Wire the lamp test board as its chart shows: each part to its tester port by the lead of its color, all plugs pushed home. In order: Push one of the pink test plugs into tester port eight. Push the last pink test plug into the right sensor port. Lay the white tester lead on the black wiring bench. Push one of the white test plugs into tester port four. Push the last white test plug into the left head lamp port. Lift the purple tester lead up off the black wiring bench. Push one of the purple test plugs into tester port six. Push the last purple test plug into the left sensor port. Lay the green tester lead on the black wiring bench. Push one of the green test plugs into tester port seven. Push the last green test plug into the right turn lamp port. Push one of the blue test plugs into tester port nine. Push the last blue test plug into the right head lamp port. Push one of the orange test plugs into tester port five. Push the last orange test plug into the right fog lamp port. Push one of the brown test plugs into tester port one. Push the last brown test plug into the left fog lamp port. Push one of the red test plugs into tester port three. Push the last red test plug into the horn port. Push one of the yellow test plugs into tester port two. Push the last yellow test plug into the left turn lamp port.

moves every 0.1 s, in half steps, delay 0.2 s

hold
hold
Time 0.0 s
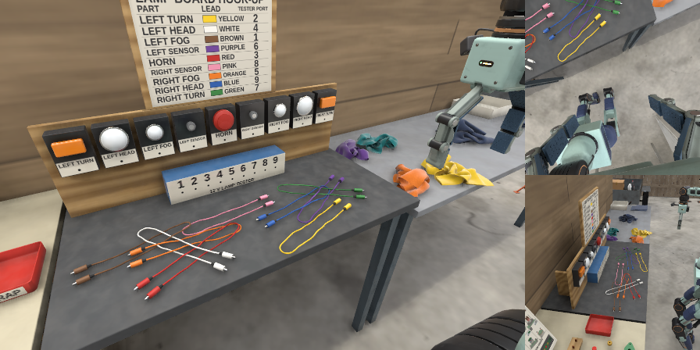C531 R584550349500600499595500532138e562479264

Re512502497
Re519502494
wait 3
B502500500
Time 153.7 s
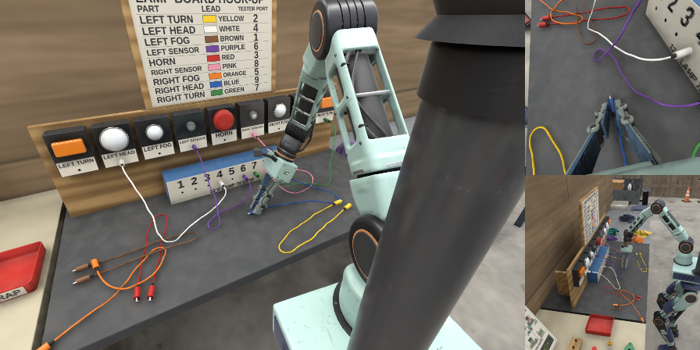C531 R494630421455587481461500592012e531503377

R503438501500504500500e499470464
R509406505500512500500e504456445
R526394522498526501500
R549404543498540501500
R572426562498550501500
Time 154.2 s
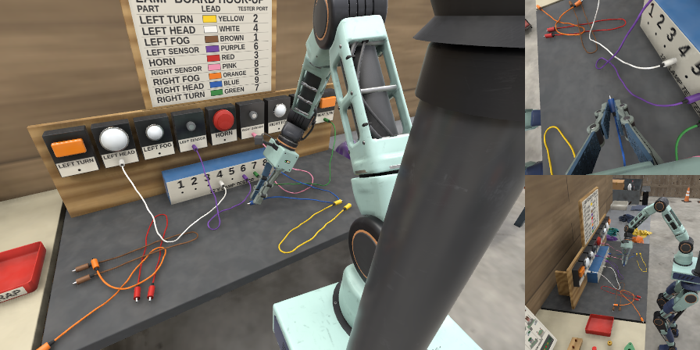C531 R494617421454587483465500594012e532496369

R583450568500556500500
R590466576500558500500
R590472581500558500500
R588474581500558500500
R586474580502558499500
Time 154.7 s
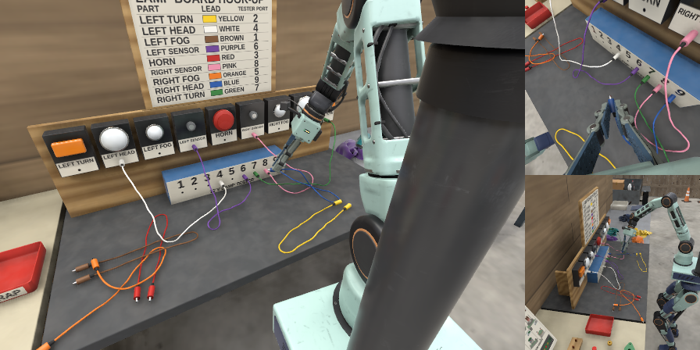C531 R513599437451587505511500599012e539490361

R587474579502560499500e500504506
R586476580502560499500
R581478584501558497500
R576480588501556497500
R560480603502552499500
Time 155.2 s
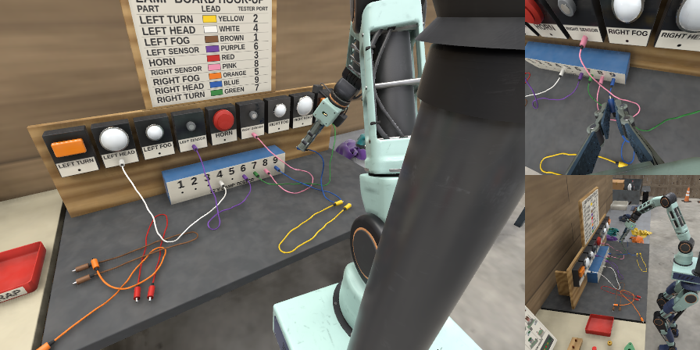C531 R537591459461587530562501578012e541491363

R537484615502542499500
R502492609502526499500
R476496591502512499500
R472498559
R482500531
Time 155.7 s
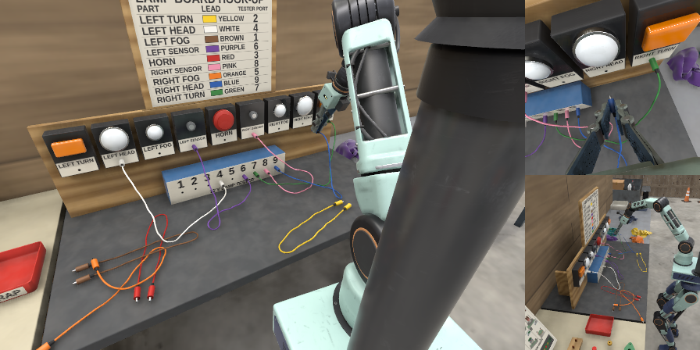C531 R549587487477588542589501546012e539502377

R493500509
hold
hold
R493502509
R487504516e488514513
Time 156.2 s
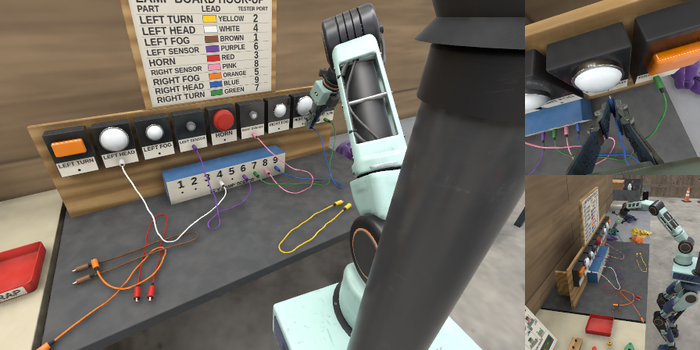C531 R545587495478587544589500545012e537507382

R488504518
R489500515
R493500516
R490500519
R489500522
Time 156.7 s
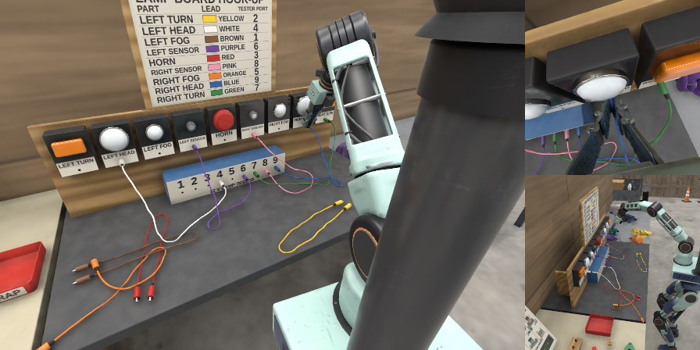C531 R543587499478588543589500545012e536510385

R488500524
R489500522
R491502516
R494502511
R496502506
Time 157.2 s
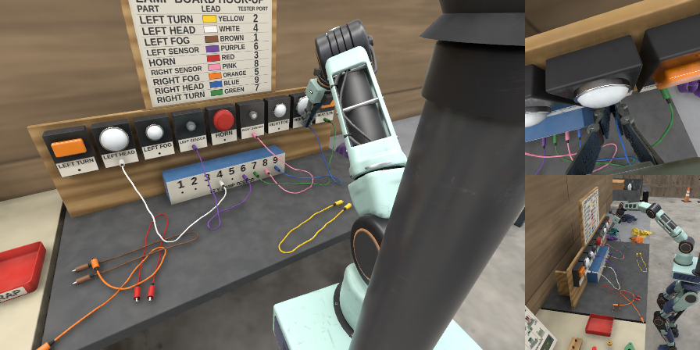C531 R542587500478589541589501545012e536513388

hold
hold
R496500501
R497502499
R499500498503500501500
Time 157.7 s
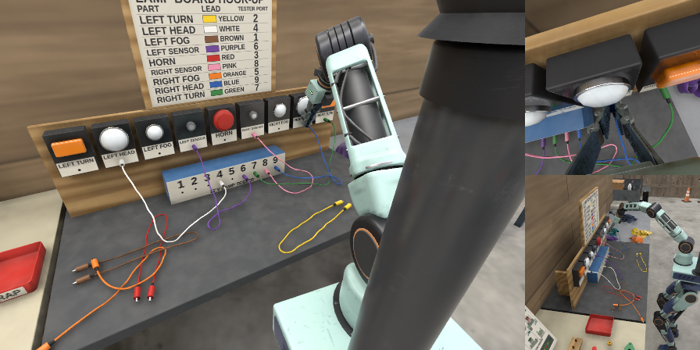C531 R542587500478588543589500545012e536512387

hold
R497500499
hold
hold
R499500498
hold
R499500496
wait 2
R499500498498498501515
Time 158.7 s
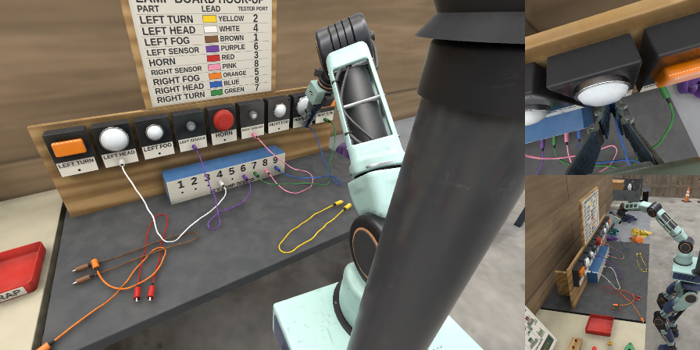C531 R542587500478587544590500545012e536510386

hold
R497500499500500500500
hold
hold
hold
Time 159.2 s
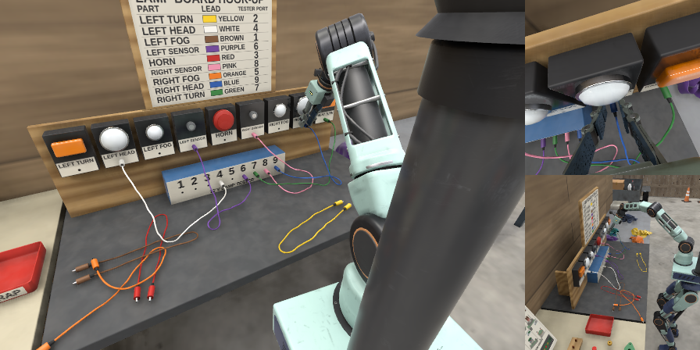C531 R542587500478587544589500545027e536511386

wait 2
R502492495
R507480486
R516460464
R528446440
R543452412
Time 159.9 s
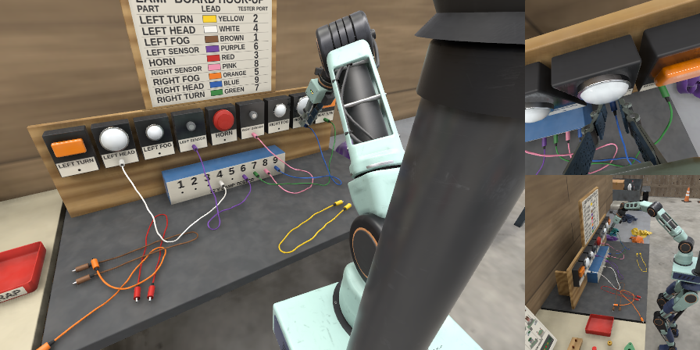C531 R543584498478587544589500545027e536506382

R552472393
R541490381498498501500e510438412
R517502379497496499500
R474510386
R437514396496498500500
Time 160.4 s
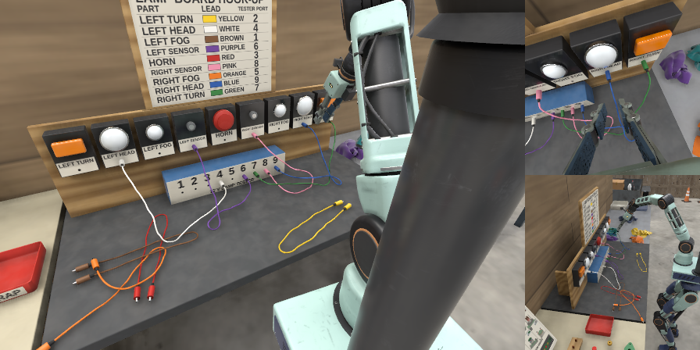C531 R553576475478587545589500545027e539492364

R410520413496496500500
R396524427495496498500
R391526436495496498500
R389526436496496500500
R391524436493496498500
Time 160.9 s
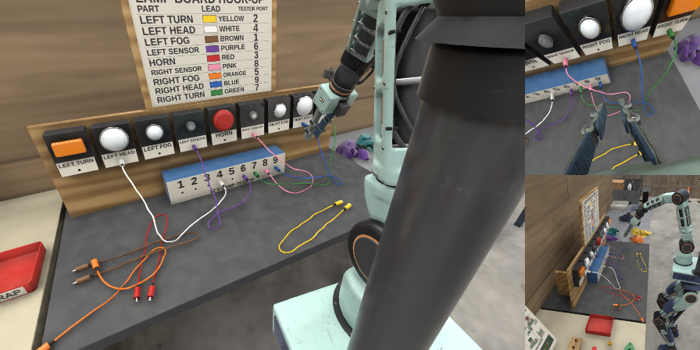C531 R536580448477587543588499547027e539481340

R393524435488496498500
R390526434488496498500
R390524434490496497500
R389522432494498496500
R392520433499498498500
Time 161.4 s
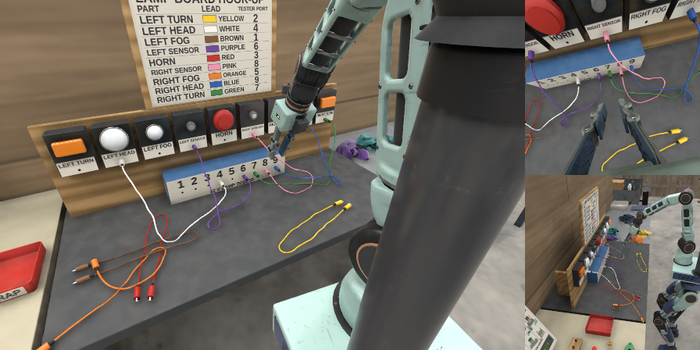C531 R503588429478591536586501551027e537479330

R391522431503496501500
R391524431506496504500
R391526431506498504500
R390524434504498505500
R390526434501496504500e443510492
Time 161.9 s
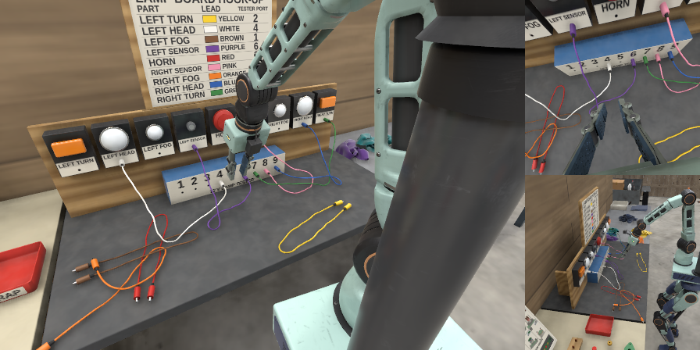C531 R476593412478591536585499553027e533479328

R389528432499496503500e431514489
R392524433498498501500
R394522434498496501500
R394520434498496501500
R393520435498496501500
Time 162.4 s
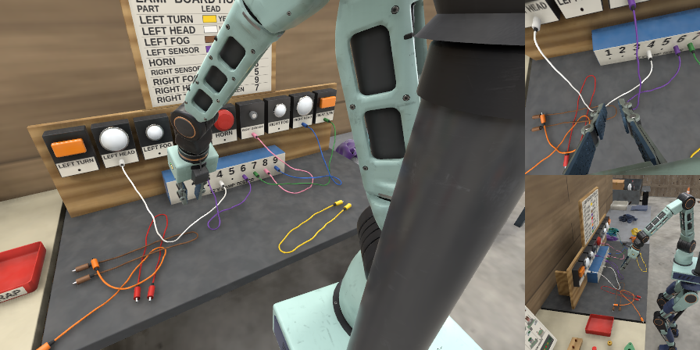C531 R446600393476590537584499555027e517482325

R393524435
R393528435498498501500
R392532433
R396536438
R407546444501496502500
